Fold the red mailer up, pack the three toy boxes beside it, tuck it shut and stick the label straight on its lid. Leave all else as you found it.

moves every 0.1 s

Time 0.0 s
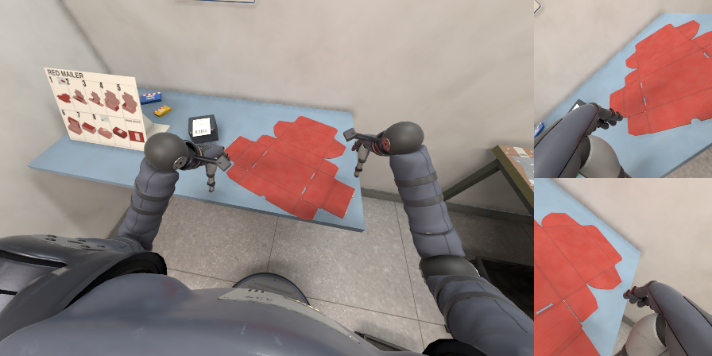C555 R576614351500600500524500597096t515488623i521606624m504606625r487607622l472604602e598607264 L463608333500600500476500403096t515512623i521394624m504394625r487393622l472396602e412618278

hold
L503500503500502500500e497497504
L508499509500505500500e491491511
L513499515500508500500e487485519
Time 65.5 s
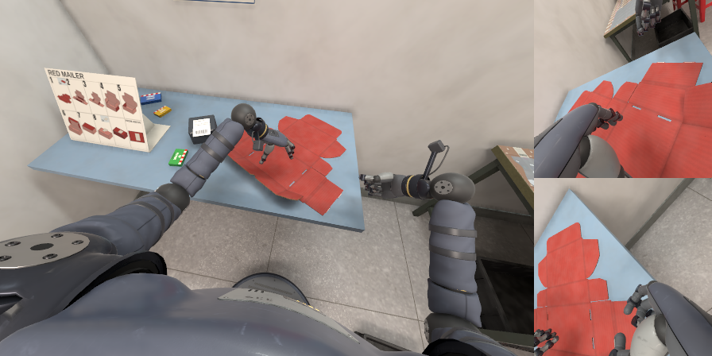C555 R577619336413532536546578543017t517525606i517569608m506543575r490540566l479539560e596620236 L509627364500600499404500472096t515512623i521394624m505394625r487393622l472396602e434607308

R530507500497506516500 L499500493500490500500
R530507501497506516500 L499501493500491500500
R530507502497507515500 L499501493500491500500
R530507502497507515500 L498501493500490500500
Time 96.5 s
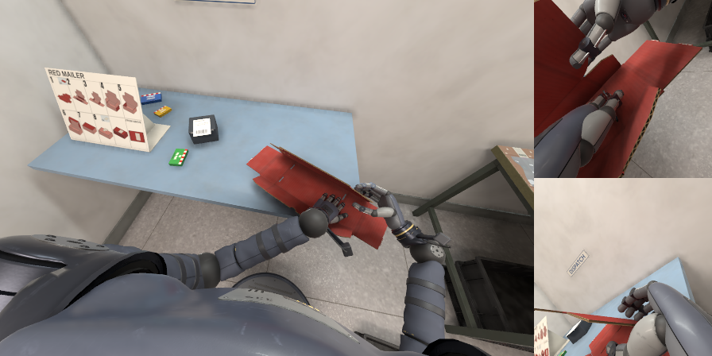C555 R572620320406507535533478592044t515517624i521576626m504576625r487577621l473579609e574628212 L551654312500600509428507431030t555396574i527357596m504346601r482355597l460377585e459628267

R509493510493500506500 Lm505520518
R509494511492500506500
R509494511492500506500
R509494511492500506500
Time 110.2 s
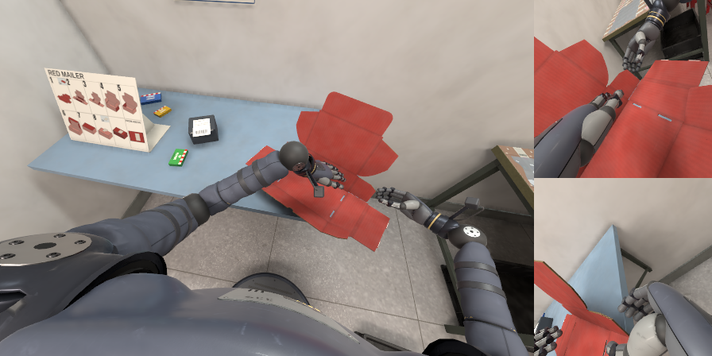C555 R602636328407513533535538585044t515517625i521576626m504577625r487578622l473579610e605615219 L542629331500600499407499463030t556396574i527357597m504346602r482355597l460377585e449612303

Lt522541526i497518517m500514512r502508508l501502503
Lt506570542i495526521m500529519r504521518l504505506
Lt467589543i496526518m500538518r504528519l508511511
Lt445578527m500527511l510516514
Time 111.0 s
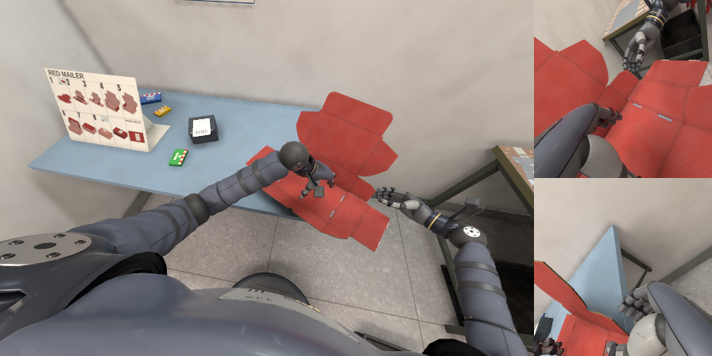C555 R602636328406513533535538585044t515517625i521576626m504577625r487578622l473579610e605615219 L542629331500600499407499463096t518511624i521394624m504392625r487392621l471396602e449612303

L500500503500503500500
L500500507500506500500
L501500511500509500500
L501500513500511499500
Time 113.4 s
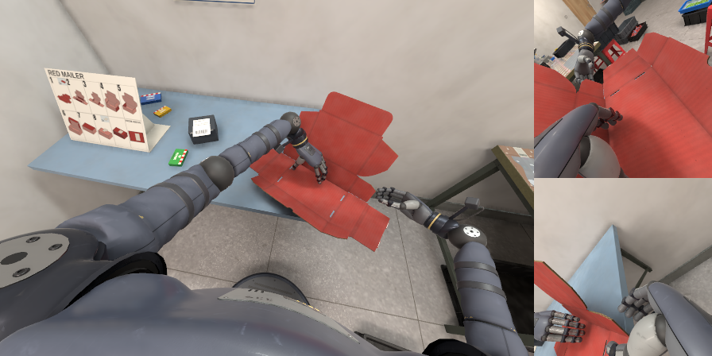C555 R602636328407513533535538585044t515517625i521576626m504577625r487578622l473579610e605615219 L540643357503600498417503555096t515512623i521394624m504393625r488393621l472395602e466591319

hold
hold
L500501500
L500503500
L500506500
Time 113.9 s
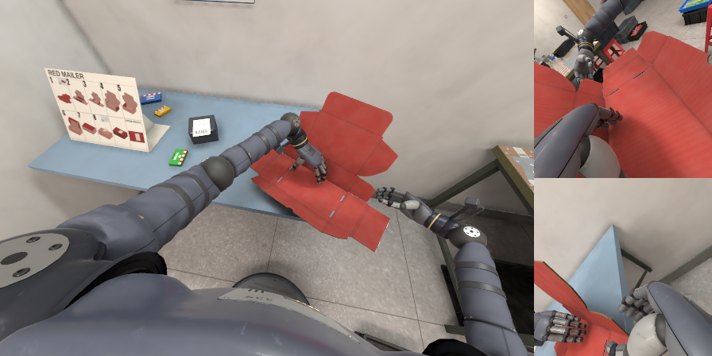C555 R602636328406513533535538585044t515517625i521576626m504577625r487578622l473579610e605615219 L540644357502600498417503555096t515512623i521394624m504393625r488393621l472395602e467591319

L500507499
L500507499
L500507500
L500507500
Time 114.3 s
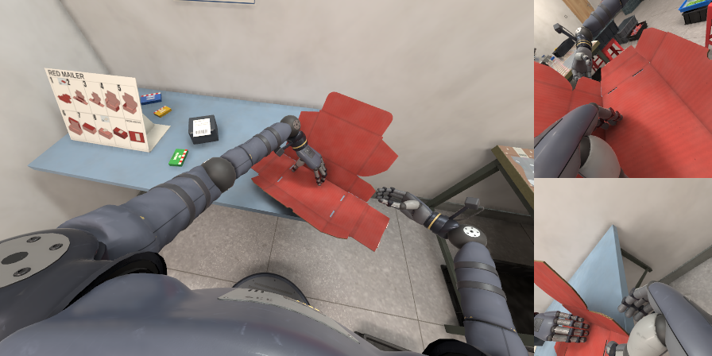C555 R602636328407513533535538585044t515517625i521576626m504577625r487578622l473579610e605615219 L540646358503600498417503555096t515513623i521394624m505393625r488393621l472395602e468592318

L500508500t500499500
L499509500
Lt500498501m499500501
L499510500t500497501
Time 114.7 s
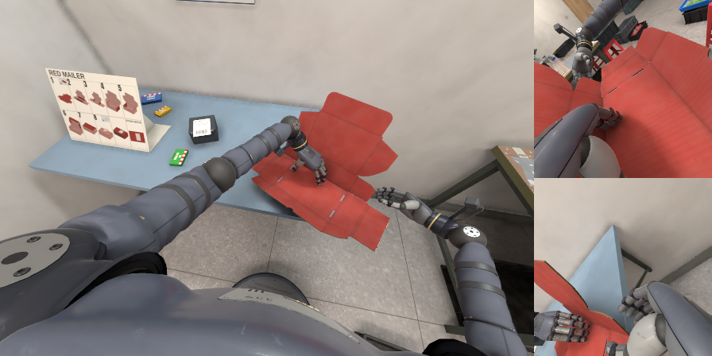C555 R602636329407513533535538585044t515517625i521576626m504577625r487578622l473579610e605615219 L541646358503600499417504555096t515514622i521394624m505394625r488393621l472395602e468592319

hold
Lm499499501
Lt500496501
Lt500495501
Lm498498501
Lt500494502
L499510500t500493502
hold
Lt500492502
hold
Lt500493501
Lt500494501
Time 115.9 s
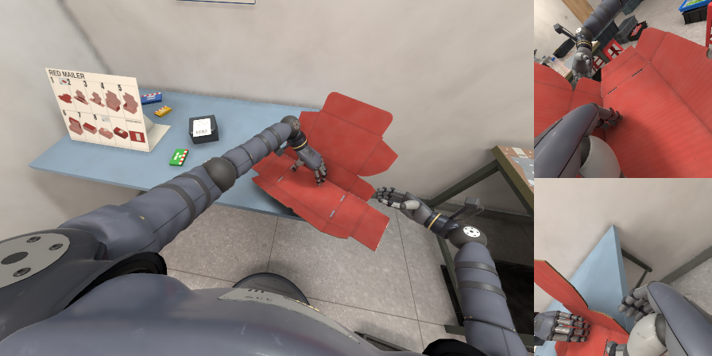C555 R602636329407513533535538585044t515517625i521576626m504577625r487578622l473579610e605615219 L541646358503600499417503555096t515513622i521394624m504393625r488393621l472395602e468591319

Lt500495501
Lm498500501
hold
Lt500495501m497501501
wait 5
Lm498502500
hold
hold
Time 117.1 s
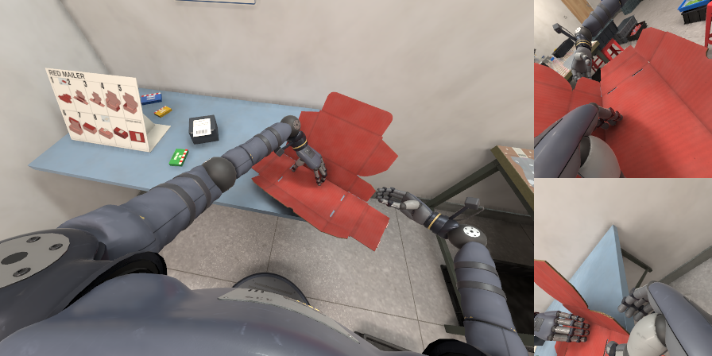C555 R602636329407513533535538585044t515517625i521576626m504577625r487578622l473579610e605615220 L541646358503600499417503556096t515513622i521394624m504393625r488393621l472395602e468591319

hold
Lm498502501
Lt500495501
Lm498502502
R500501502
R498501503e503499500
R496501504
R493501506 Lm498502501
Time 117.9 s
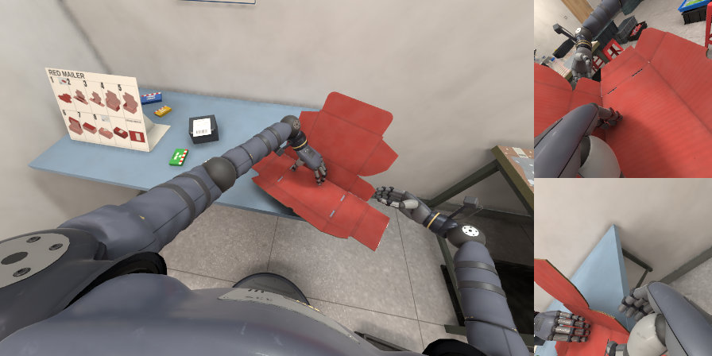C555 R601635329406513533535538585044t515517625i521576626m504577625r487578622l473579610e606614219 L541646358503600499417503556096t515513622i521394624m504393625r488393621l472395602e468591319

R490501508
R489501508
R489501507500501501500 Lm498503501
R489500505
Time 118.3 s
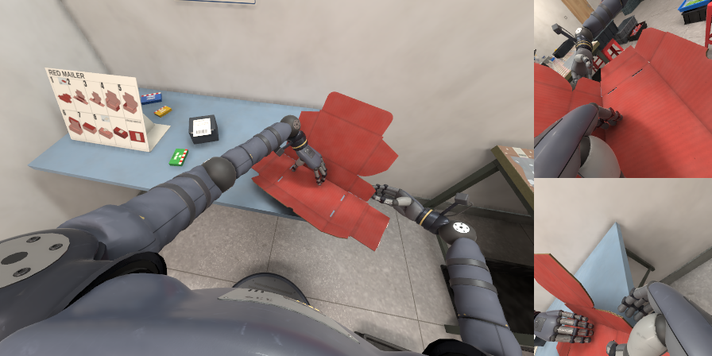C555 R596635332407513534536538585044t515517625i521576626m504577625r487578622l473579610e604616220 L541646358503600499417503556096t515513622i521394624m504393625r488393621l472395602e468591319

R490500504499501500500
R491500502500502499500
R492499499501503498500
R492497495501503497500
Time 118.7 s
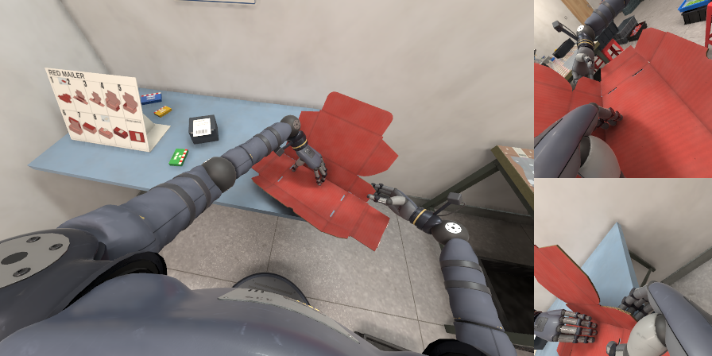C555 R592634332408514536539537584044t515517625i521576626m504577625r487578622l473579610e603616218 L541646358503600499417503556096t515513622i521394624m504393625r488393621l472395602e468591319

R492496492502504497500
R490496491502504497500
R489496492502504497500
R489496493502504496500i500499499
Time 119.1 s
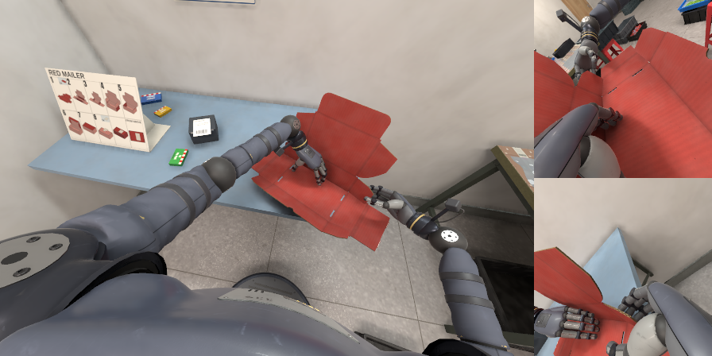C555 R588632328411517542546533583045t515517625i521577626m504577625r487578622l473579610e601616210 L541646358503600499417504556096t515513622i521394624m504393625r488393621l473395602e468591319

R488497494502505496500 Ll500502501
R487497496502505497500 Ll499502501
R486497498503504497500
R487498500503504497500
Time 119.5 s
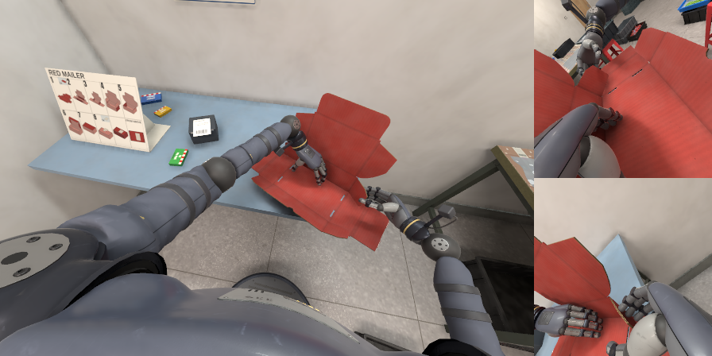C555 R583631326415521549553527580045t515517625i521578625m504577625r487578622l473579610e598617204 L541646358503600499417504556096t515513622i521394624m504394625r488393621l473397602e468591319

R487499501502505497500i500498500 Ll498500501
R486499503502505497500
R486499504503504497500e488505497 Lt499495501
R486499505503504497500i500497500 Ll498501501
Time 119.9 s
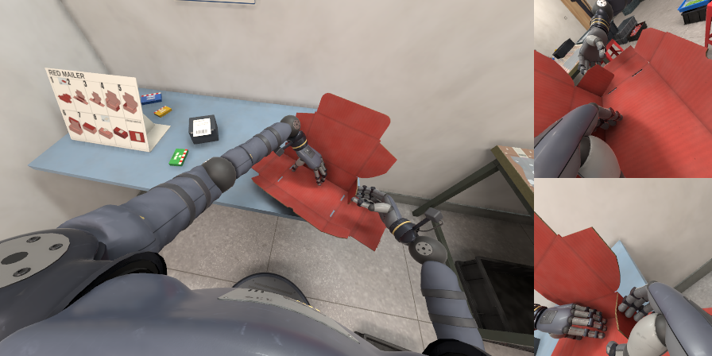C555 R577630327420523556560521577045t515517625i521578625m504577625r487578622l473579610e593619202 L541646358503600499417504556096t515513622i521394624m504394625r488393621l473397603e468591319

R487500505503505497500 Ll498500500
R487501506502505497500
R488502507502504497500 Ll498499499
R489502508502504497500i501499500
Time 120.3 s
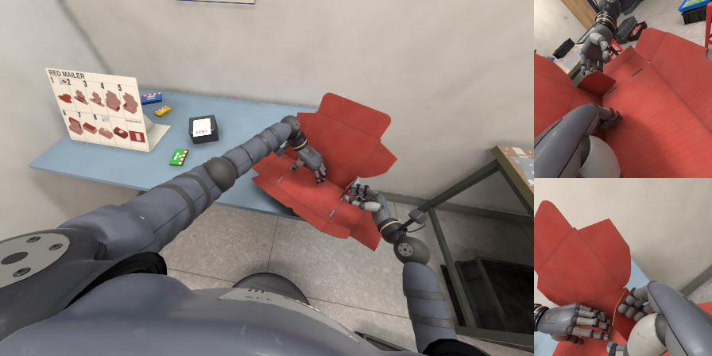C555 R571630329425524562566515574044t515517625i521576625m504577625r487578622l473579610e583623202 L541646358503600499417504556096t515513622i521394624m504394625r488393621l472398604e468591319

R491503509502504497500 Ll499498498
R492503510i501500501 Ll499496498
R493502511 Ll500496498
R495502510500500500500i500501501 Lt500495501
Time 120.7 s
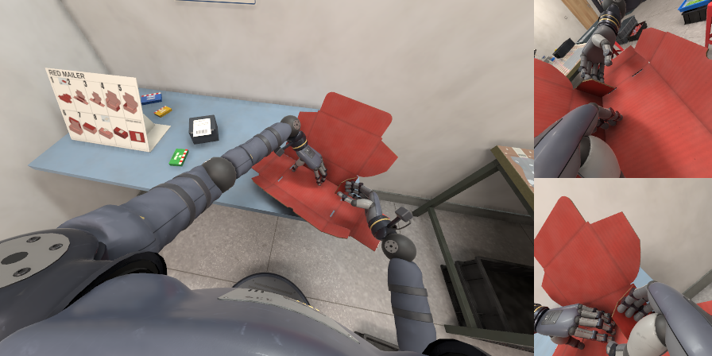C555 R568630332428525565569512572044t515517625i522575626m504577625r487578622l473579610e576626205 L541646358503600499417503556096t515513622i521394624m504394625r488393621l471396603e468591319

R497502508 Ll501499499
R499502505i499501500 Ll501500500
Ri499501499
Lm499503501
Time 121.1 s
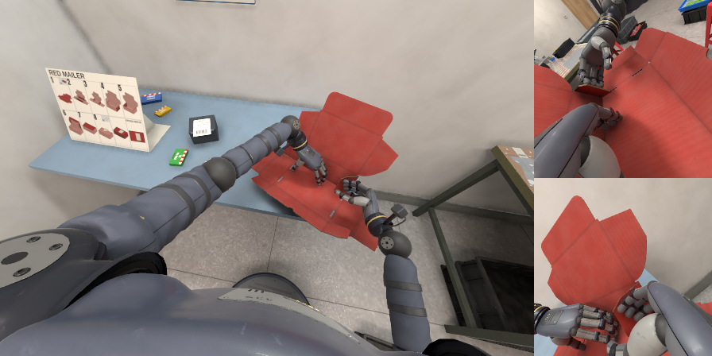C555 R567630334428524565569511572044t515517625i521576626m504577625r487578622l473579610e574627206 L541646358503600499417503556096t515513622i521394624m504393625r488393621l472395602e468591319

hold
Ri500501500
Ri500501500
hold
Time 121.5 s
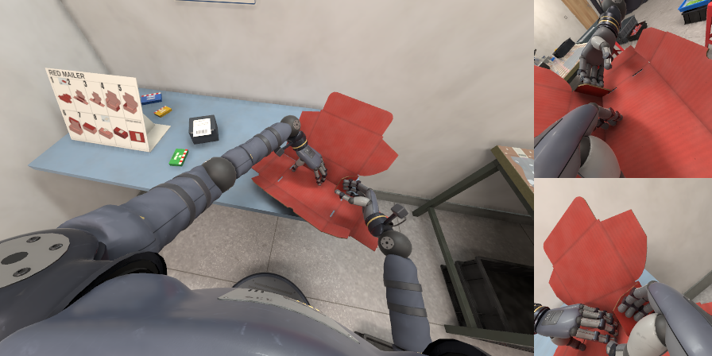C555 R567630334428524565569511572044t515517625i521576625m504577625r487578622l473579610e574627206 L541646358503600499417503556096t515513622i521394624m504393625r488393621l472395602e468591319

Ri500501500
Ri500501500
hold
hold
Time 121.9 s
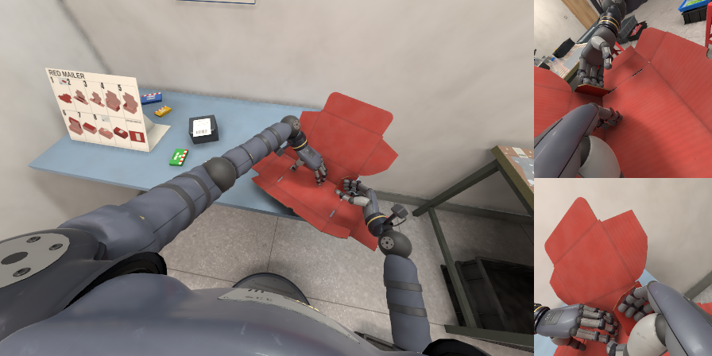C555 R567630334428525565569511572045t515517625i521577625m504577625r487578622l473579610e574627206 L541646358503600499417503556096t515513622i521394624m504393625r488393621l472395602e468591319

hold
R501502502
R502503503
hold
hold
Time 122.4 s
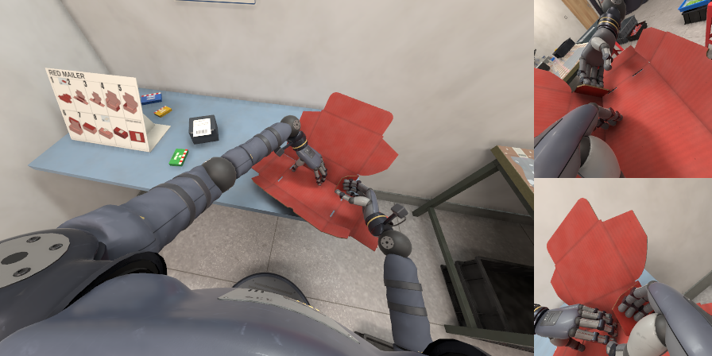C555 R567631334428524565569511572045t515517625i521577625m504577625r487578622l473579610e575627207 L541646358503600499417503556096t515513622i521394624m504393625r488393621l472395602e468591319

Ri500500501
Lm498503501
hold
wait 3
Ri501500499
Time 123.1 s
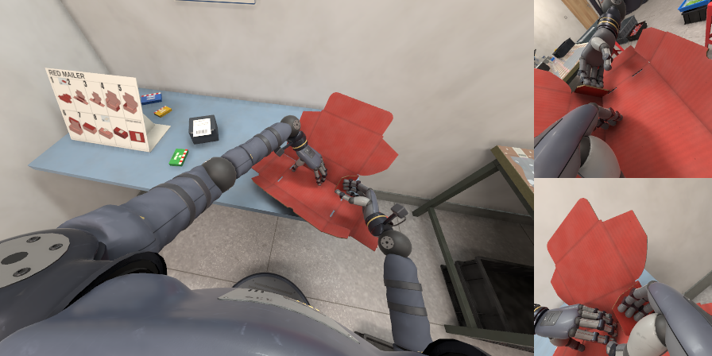C555 R567631334428525565569511572045t515517625i521577626m504577625r487578622l473579610e575627207 L541646358503600499417503556096t515513622i521394624m504393625r488393621l472395602e468591319

hold
hold
R501501502
hold
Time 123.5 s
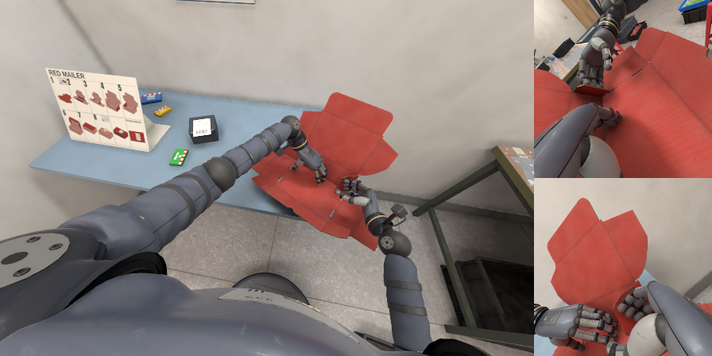C555 R567631334428525565569511572045t515517625i522577625m504577625r487578622l473579610e575627207 L541646358503600499417503556096t515513622i521394624m504393625r488393621l472395602e468591319

Ri499500500
Lm498504502
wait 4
Ri500501501
hold
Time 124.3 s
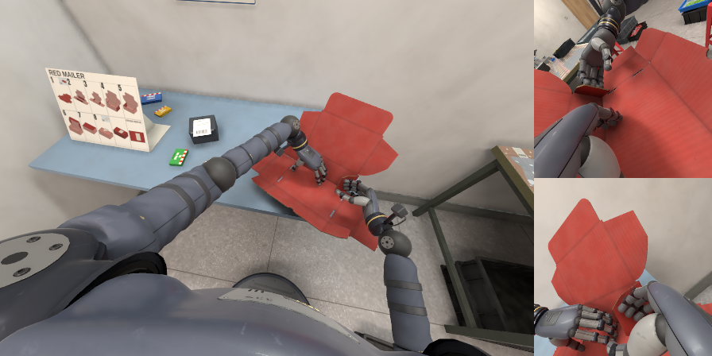C555 R567631334428525565569511572044t515517625i521577625m504577625r487578622l473579610e575627207 L541646358504600499417504556096t515513622i521394624m504394626r488393621l472395602e468591319

Lm498503501
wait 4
Lm498503500
Ri500500499
hold
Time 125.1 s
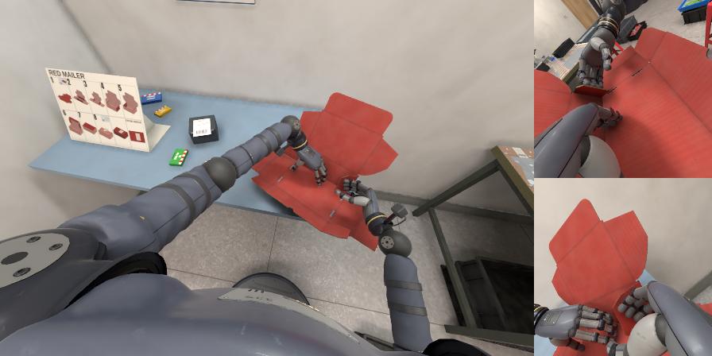C555 R567631334428525565569511572045t515517625i521577625m504577625r487578622l473579610e575627207 L541646358503600499417503556096t515513622i521394624m504394625r488393621l472395602e468591319

hold
hold
Lm499504502
hold
hold
Ri500500501
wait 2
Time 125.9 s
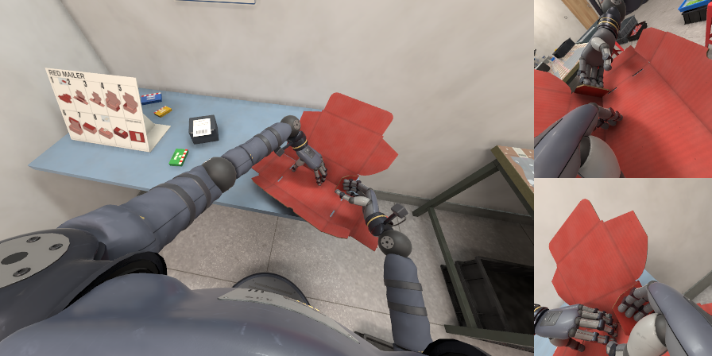C555 R567631334428525565569511572045t515517625i521577626m504577625r487578622l473579610e575627207 L541646358503600499417503556096t515513622i521394624m504394625r488393621l472395602e468591319

hold
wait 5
Ri501500499
hold
hold
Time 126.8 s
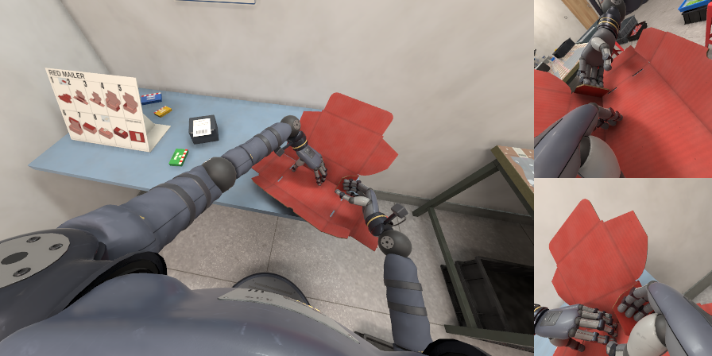C555 R567631334428525565569511572044t515517625i522576625m504577625r487578622l473579610e575627207 L541646358503600499417503556096t515513622i521394624m504394625r488393621l472395602e468591319

hold
Ri500501500
hold
Ri499501501
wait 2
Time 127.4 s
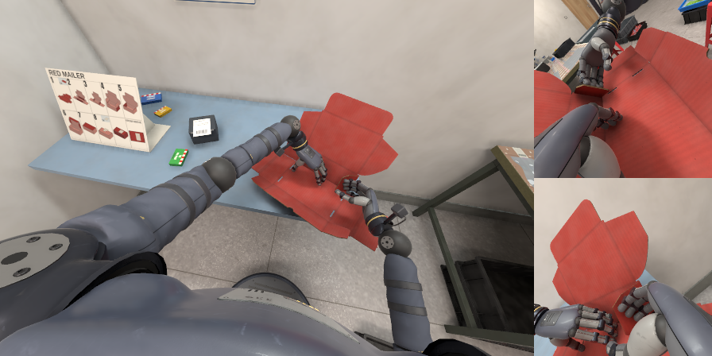C555 R567631334428524565569511572045t515517625i521577626m504577625r487578622l473579610e575627207 L541646358503600499417503556096t515513622i521394624m504394625r488393621l472395602e468591319

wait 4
Lt499495501
hold
Lm498503502
Ri500500499
hold
hold
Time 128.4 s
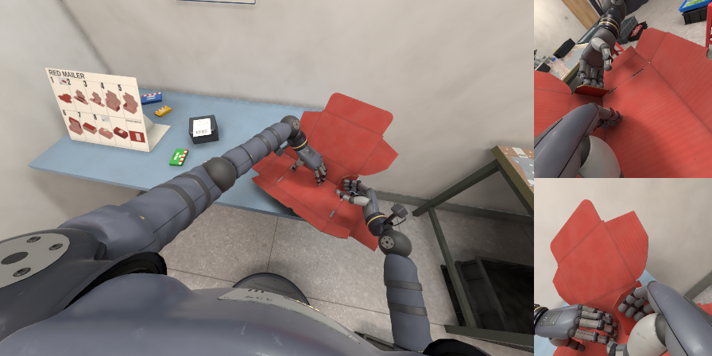C555 R567631334428525565569511572045t515517625i521577625m504577625r487578622l473579610e575627207 L541646358504600499417504556096t515513622i521394624m504394626r488393621l472395602e468591319

hold
hold
Ri500500501 Lm498503501
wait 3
Lm498503500
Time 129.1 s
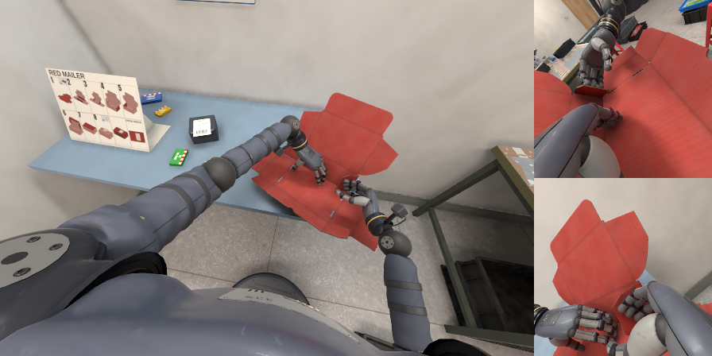C555 R567631334428525565569511572044t515517625i521577626m504577625r487578622l473579610e575627207 L541646358504600499417504556096t515513622i521394624m504394626r488393621l472395602e468591319

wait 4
Lt500495501
hold
Lm499503502
hold
Ri501501499
hold
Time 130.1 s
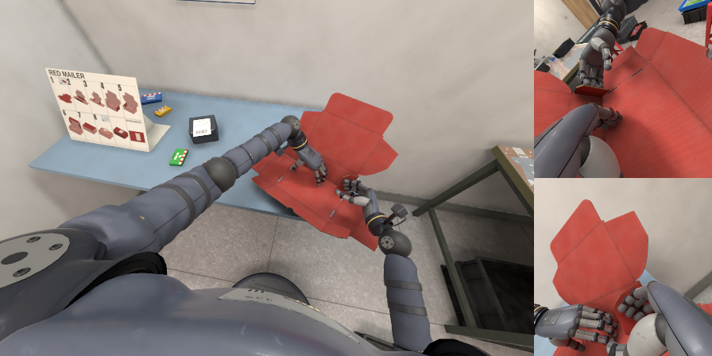C555 R567631334428525565569511572044t515517625i521576625m504577625r487578622l473579610e575627207 L541646358503600499417503556096t515513622i521394624m504393625r488393621l472395602e468591319

hold
Ri500501500
hold
hold
Ri499500501
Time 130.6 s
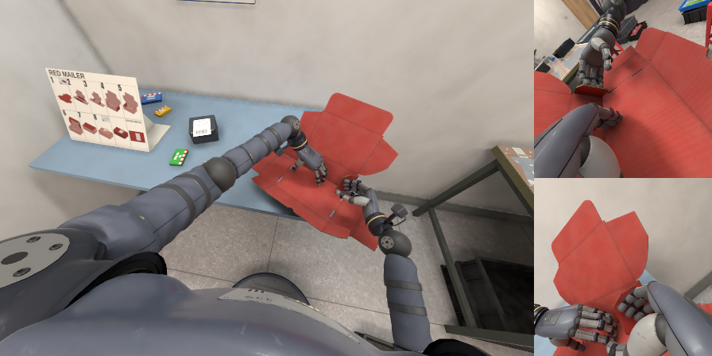C555 R567631334428525565569511572045t515517625i522577625m504577625r487578622l473579610e575627207 L541646358503600499417503556096t515513622i521394624m504393625r488393621l472395602e468591319

Lm498504501
hold
hold
R500502504
R499502506
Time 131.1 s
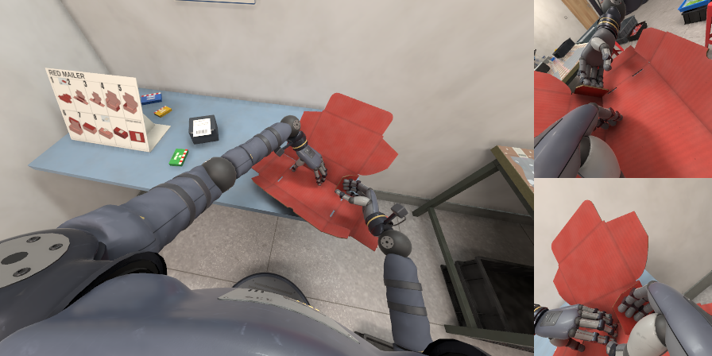C555 R567631335428524565569511572045t515517625i521577626m504577625r487578622l473579610e575627207 L541646358503600499417503556096t515513622i521394624m504394625r488393621l472395602e468591319

R498502506
R499503505
R500503504
hold
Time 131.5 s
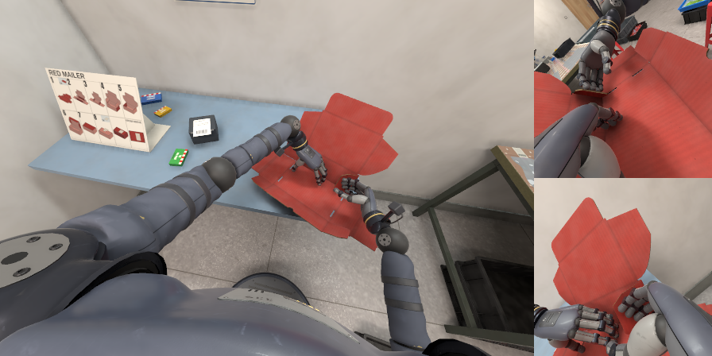C555 R566631336428525565569511572044t515517625i521577626m504576625r487578622l473579610e574627209 L541646358503600499417503556096t515513622i521394624m504394625r488393621l472395602e468591319

R504501498m500501500
R508501493
R513501487
R516501483
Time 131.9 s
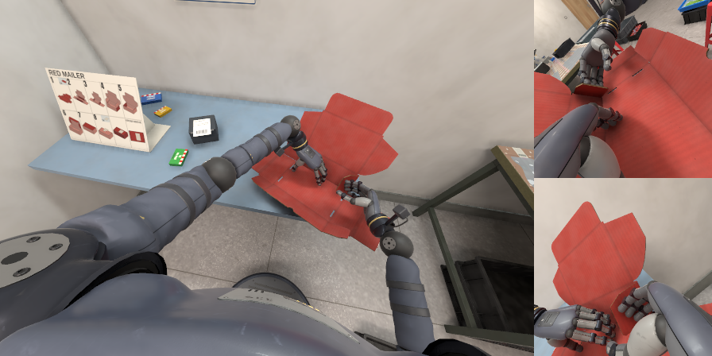C555 R569631333428525565569511572045t515517625i521577626m504577625r487578622l473579610e577626205 L541646358503600499417503556096t515513622i521394624m504394625r488393621l472395602e468591319

R516501481i501500500
R513500480500500499500
R509498480500499495500 Lm499503501
R505496479501497491500
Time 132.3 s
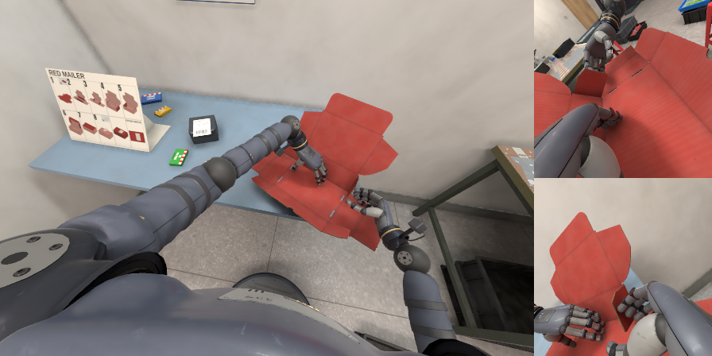C555 R574631324429527565569509572045t515517625i522577626m504577625r487578622l473579610e584621196 L541646358503600499417503556096t515513622i521394624m504394625r488393621l472395602e468591319

R502494479501496488500
R501493480501496485500i499500500
R499494483501496485500
R497495487501496485500
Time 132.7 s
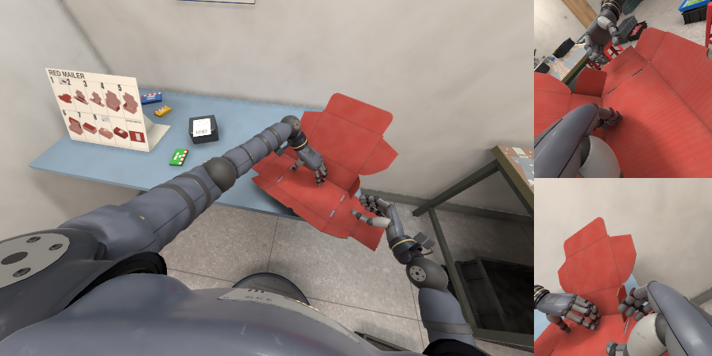C555 R575628315432540562565494576045t515517625i521577626m504577625r487578622l473579610e588614187 L541646358503600499417503556096t515513622i521394624m504394625r488393621l472395602e468591319

R495496490501496485500
R493497492501496485500
R490498494502496485500 Lt499495501
R488498495502496485500
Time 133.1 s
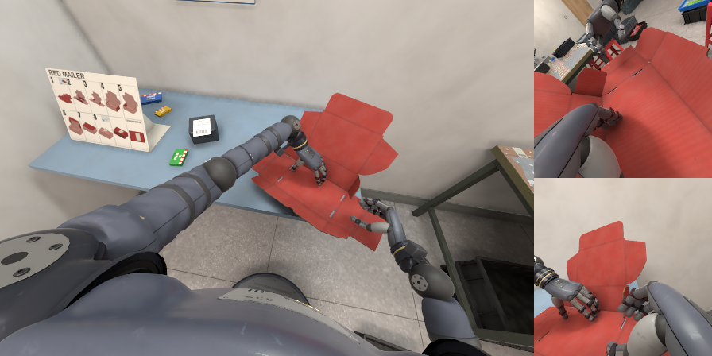C555 R572627310440553559558478579045t515517625i521577626m504577625r487578622l473579610e587612183 L541646358503600499417503556096t515513622i521394624m504394625r488393621l472395602e468591319

R485498497501495485500 Lm499503502
R483498498501495485500
R481498499501496485500
R481498498501496485500
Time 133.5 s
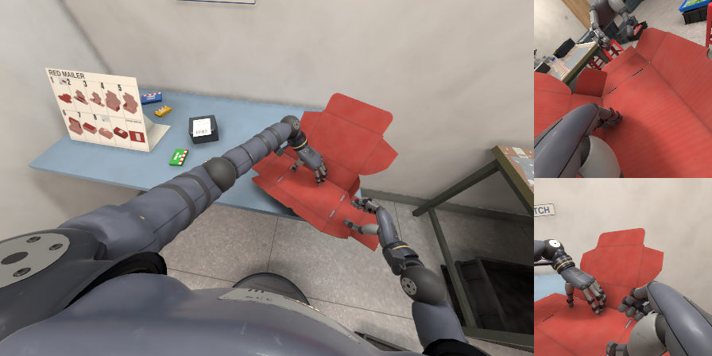C555 R565626308449565557546464581045t515517625i521577626m504577625r487578622l473579610e582614182 L541646358503600499417504555096t515513622i521394624m504394626r488393621l472395602e468591319

R480499498501496485500
R480500499501496485500
R479500499501496485500 Lm498503501
R479500499501496485500
